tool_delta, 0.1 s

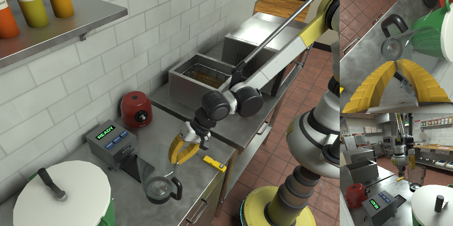R 10 711 520, -47 87 -15, -82 -50 -27, 4. Camera 1838, -1 68 74, 100 1 0

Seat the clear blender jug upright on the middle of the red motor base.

R499504493498501501496
